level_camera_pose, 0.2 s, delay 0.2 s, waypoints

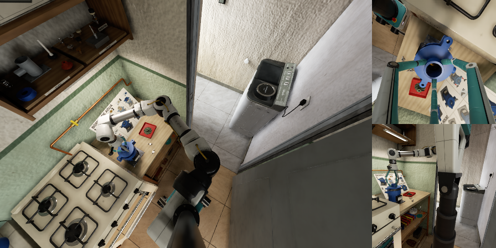R -449 1007 310, 0 100 0, -85 0 53, 45, tips 0 -28 198, 23 14 199, -26 16 199. Base. Camera 1986, 0 89 46, 100 0 0
R388752327500600500415500553045t500500500i500500500m500500500 B500500500

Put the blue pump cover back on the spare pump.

R388754327500600501415499552030t500526492i467481486m535478486
